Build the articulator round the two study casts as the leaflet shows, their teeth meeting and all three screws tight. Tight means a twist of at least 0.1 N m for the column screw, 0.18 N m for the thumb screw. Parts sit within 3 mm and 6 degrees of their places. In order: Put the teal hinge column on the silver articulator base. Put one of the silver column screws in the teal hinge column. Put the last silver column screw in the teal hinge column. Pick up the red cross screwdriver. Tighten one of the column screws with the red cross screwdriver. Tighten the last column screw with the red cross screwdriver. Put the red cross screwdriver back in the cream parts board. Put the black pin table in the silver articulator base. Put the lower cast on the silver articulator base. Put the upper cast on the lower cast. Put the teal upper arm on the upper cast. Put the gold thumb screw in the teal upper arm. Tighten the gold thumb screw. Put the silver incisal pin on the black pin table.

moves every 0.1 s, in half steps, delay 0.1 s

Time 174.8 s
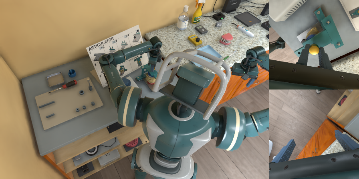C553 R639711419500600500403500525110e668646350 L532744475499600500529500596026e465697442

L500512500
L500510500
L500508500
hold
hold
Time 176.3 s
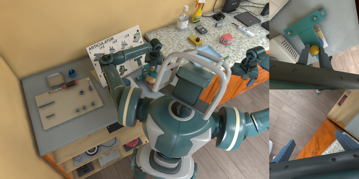C553 R639711419500600500403500525110e668645350 L532747476500600501591500458026e465697442

L502500499499620498500
L502500499500620500500
L502500499500618500500
L502500499499618498500
L500500500500618500500
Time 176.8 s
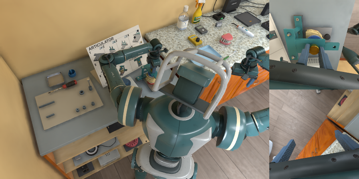C553 R639711419500600500403500525110e668645350 L533747475501600500506500400026e465696442

L500500500500620500500
L500500500500620500500
L500500500500618500500
L500500500500618500500
L500500500500620500500
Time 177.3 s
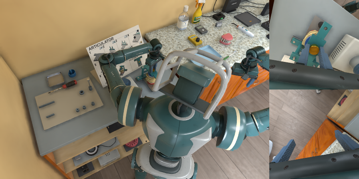C553 R639711419500600500403500525110e668645350 L533747475501600500416500446026e465695442

L500500500500620500500
L500500500500620500500
L500500500500620500500e498488501
L500500500500610500500
L500500500500570500500
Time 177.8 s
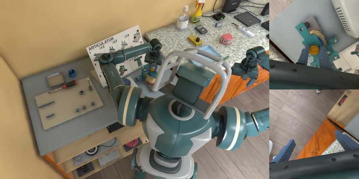C553 R639711419500600500403500525110e668646350 L533747475500600499413500549026e465694442

L500500500500528500500
hold
hold
L500500500500500500515
L500500500500500500509
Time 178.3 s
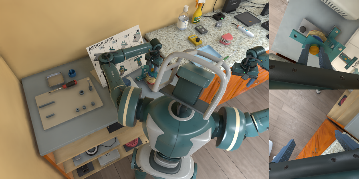C553 R640711419500600500403500525110e668646350 L533747475500600499425500566026e465694442

hold
hold
L499500498500492500500
L500500500500450500500
L500500500500406500500
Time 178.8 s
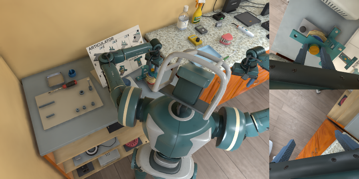C553 R639711419500600500403500525110e668646350 L533747474500600499422500562035e465694442

L500500500500382500500
L502500499500376500500
L500500500500376500500
L500500500500376500500
L500500500500376500500
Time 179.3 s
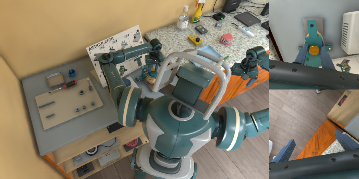C553 R639711419500600500403500525110e668646350 L533747475500600499404500472035e465695442

L500500500500376500500
L501500502500376500500
L501500502500376500500
L500500500500376500500e500498500
L500500500500376500500
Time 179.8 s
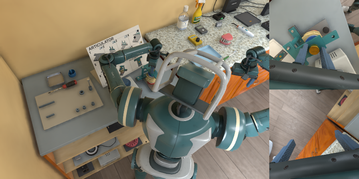C553 R639711419500600500403500525110e668646350 L533747475501600500483500401035e465696443

L500500500500376500500
L500500500500376500500
L498500501500376500500
L500500500500376500500
L500500500500376500500
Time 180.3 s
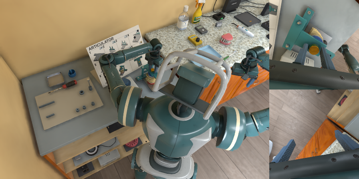C553 R639711419500600500403500525110e668645350 L532747476500600500587500451035e465697442

L500500500500376500500e502498501
L500500500500376500500
L500500500500376500500
L499500498500376500500
L500500500500378500500
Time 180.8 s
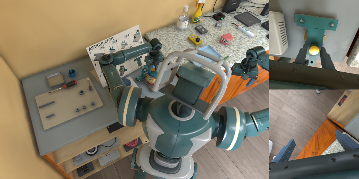C553 R639711419500600500403500525110e668645350 L532747475500600501582500557035e465697442

L500500500500376500500
L500500500500384500500
L500500500498426501500
L500500500498472501500
L502500499500494500500
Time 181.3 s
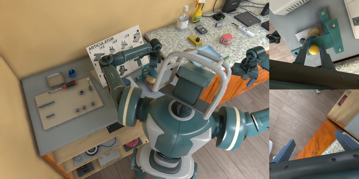C553 R639711419500600500403500525110e668645350 L532747475499600500508500600035e465699442

hold
L500500500
L500500500500502500465
hold
hold
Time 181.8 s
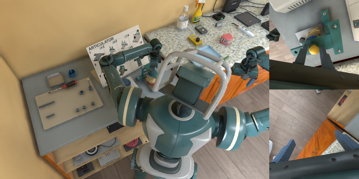C553 R639711419500600500403500525110e668645350 L532747475499600500507500600027e465699442

hold
L500500500500508500500
L500500500500550500500
L498500501500594500500
L498500501500618500500
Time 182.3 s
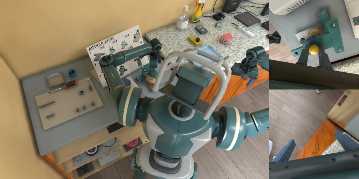C553 R639711419500600500403500525110e668645350 L532747475500600500531500595026e465698442

L498500501500624500500e498488501
L498500501500624500500
L498500501500624500500
L498500501500624500500
L498500501500624500500
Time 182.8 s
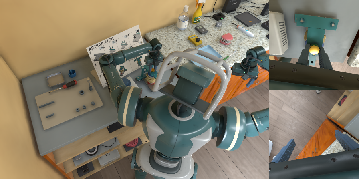C553 R640711419500600500403500525110e668645350 L532747475500600500599500515026e465697442

L498500501500624500500
L498500501500626500500
L498500501500624500500
L498500501500624500500
L498500501500624500500
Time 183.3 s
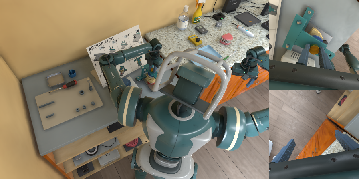C553 R640711419500600500403500525110e668645350 L532747476501600500557500418026e465696442

L498500501500624500500
L500500500500624500500
L501500502500624500500
L501500502500624500500e498488501
L501500502500626500500
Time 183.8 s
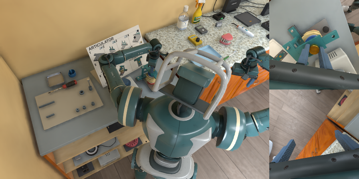C553 R639711419500600500403500525110e668646350 L533747475501600500451500413026e465695442

L501500502500624500500
L501500502500624500500
L500500500500624500500
L500500500500626500500
L500500500500626500500
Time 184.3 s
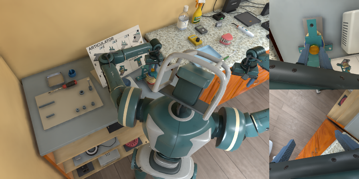C553 R640711419500600500403500525110e668646350 L533747475500600499400500507026e465695442

L500500500500616500500
L500500500500574500500
L500500500500530500500
hold
hold
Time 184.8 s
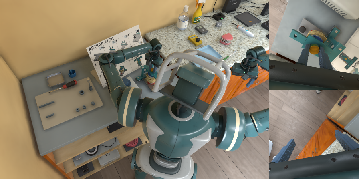C553 R640711419500600500403500525110e668646350 L532747475500600500426500567026e465695442

L500500500500500500515
L500500500500500500509
hold
hold
L500500500500490500500
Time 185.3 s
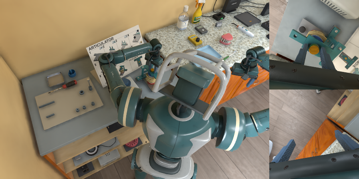C553 R639711419500600500403500525110e668646350 L532747475500600500426500568035e465695442

L500500500500450500500
L498500501500404500500
L498500501500380500500e500496500
L500500500500376500500
L500500500500376500500
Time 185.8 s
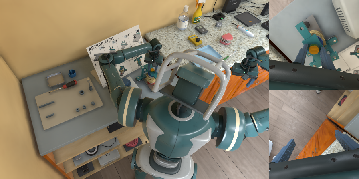C553 R639710419500600500403500525110e668645350 L532747475500600499400500506035e465694442

L500502500500376500500
L500500500500376500500
L500500500500376500500
L500500500500376500500
L499500498500376500500
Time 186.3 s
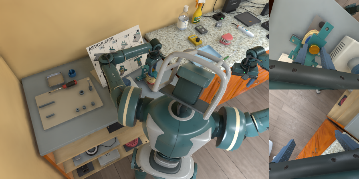C553 R639711419500600500403500525110e668646350 L533747475500600500451500413035e465696442

L499500498500376500500e500498500
L499500498500376500500
L500500500500376500500
L500500500500376500500
L500500500500374500500
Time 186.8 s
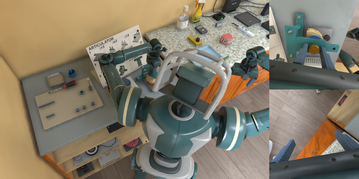C553 R639711419500600500403500525110e668645350 L532747476501600500557500418035e465696442

L501500498500376500500
L501500498500376500500
L500500500500376500500
L500500500500376500500e502498501
L501500502500376500500
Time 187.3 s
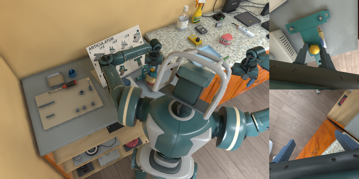C553 R639711419500600500403500525110e668645350 L532747475500600500599500515035e465697442

L501500502500376500500
L500500500500376500500
L500500500500376500500
L500500500498384501500
L500500500498424501500
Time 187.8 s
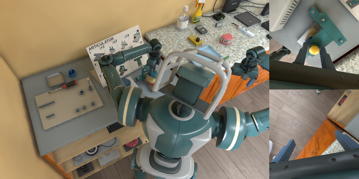C553 R639711419500600500403500525110e668645350 L532747475500600501530500595035e465699442

hold
hold
L500500500500500500500
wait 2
L500500500500500500465
hold
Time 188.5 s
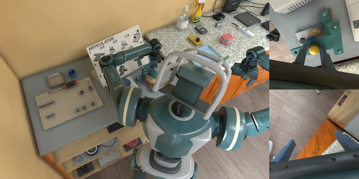C553 R639711419500600500403500525110e668645350 L532747475500600500507500600034e465699442

hold
hold
L500500500500508500500
L500500500500550500500
L501500502500596500500
